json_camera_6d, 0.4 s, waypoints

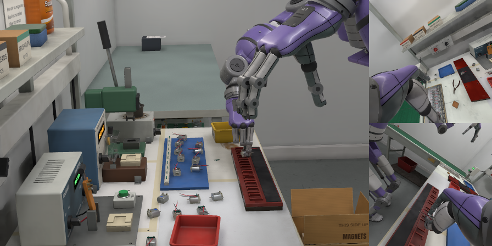R 166 71 1496, 8 96 28, 0 28 -96, 6, tips 15 34 124, 16 65 125, 6 45 63, -10 42 56. L 138 -28 790, 2 96 28, 95 -11 30, 96, tips 15 12 123, 21 -106 124, 4 -106 125, -13 -107 122. Base. Camera 570, -3 -96 -28
{"right": {"position": [0.166, 0.071, 1.496], "rotation": [0.997, -0.077, -0.022, 0.001, 0.285, -0.959], "gripper": 0.006, "thumb": [0.015, 0.034, 0.124], "index": [0.016, 0.065, 0.125], "middle": [0.006, 0.045, 0.063], "ring": [-0.010, 0.042, 0.056]}, "left": {"position": [0.138, -0.028, 0.790], "rotation": [-0.318, -0.262, 0.911, 0.948, -0.112, 0.299], "gripper": 0.096, "thumb": [0.015, 0.012, 0.123], "index": [0.021, -0.106, 0.124], "middle": [0.004, -0.106, 0.125], "ring": [-0.013, -0.107, 0.122]}, "base": [0.000, 0.000, 0.000]}

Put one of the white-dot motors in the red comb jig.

{"right": {"position": [0.167, 0.083, 1.500], "rotation": [0.996, -0.089, -0.016, 0.010, 0.291, -0.957], "gripper": 0.000, "thumb": [0.016, 0.045, 0.121], "index": [0.017, 0.054, 0.122], "middle": [0.006, 0.045, 0.063], "ring": [-0.010, 0.042, 0.056]}, "left": {"position": [0.138, -0.028, 0.790], "rotation": [-0.318, -0.262, 0.911, 0.948, -0.112, 0.299], "gripper": 0.096, "thumb": [0.015, 0.012, 0.123], "index": [0.021, -0.106, 0.124], "middle": [0.004, -0.106, 0.125], "ring": [-0.013, -0.107, 0.122]}, "base": [0.000, 0.000, 0.000]}
